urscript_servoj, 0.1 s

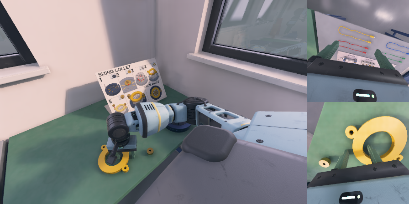R joints 81 39 -74 110 66 -94 108, 443 -171 13, 0 -1 -100, 66 75 0, 56. L joints 16 114 10 86 114 -93 0, 408 581 307, 0 0 -100, 0 100 0, 110. Torso joints 438. Base. Head -45 38. Camera 158 -61 542, 56 -56 -62, -71 -71 0
servoj([1.4204, 0.6833, -1.2873, 1.9128, 1.1443, -1.6371, 1.8793]) # right
rq_move(124) # right
servoj([0.2759, 1.9870, 0.1660, 1.5024, 1.9811, -1.6223, 0.0050]) # left
rq_move(0) # left
set_torso([0.438])
set_base([0.000, 0.000, 0.0000])
set_head([-0.7854, 0.6629])

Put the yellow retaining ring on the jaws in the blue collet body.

rq_move(217) # right
set_base([0.000, 0.000, 0.0002])
